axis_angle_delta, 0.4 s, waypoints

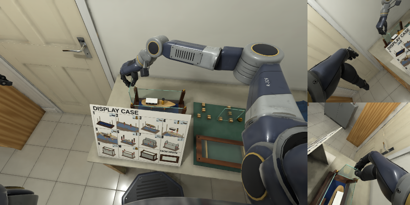R 541 36 1053, -1 5 -100, 31 95 5, 0, tips 14 39 124, 23 52 126, 6 54 125, -10 42 58, -22 41 52. L 381 407 1231, 18 -11 -98, -85 49 -21, 96, tips 15 12 123, 21 -106 124, 4 -106 125, -13 -107 122, -28 -104 102. Base. Head -9 56. Camera 103 -9 1540, 54 -8 -83, -15 -99 0

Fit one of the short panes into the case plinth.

right position: 0.1 -0.3 -5.8; rotation: 0.88 -0.03 -0.47 1.2; thumb: 0.1 1.1 -0.3; index: -0.1 -0.6 -0.2; middle: 0.0 -0.6 -0.3; ring: 0.0 0.1 -0.1; little: 0.0 0.0 -0.1
left position: 0.0 0.0 0.0
base: 0.0 0.0 0.0
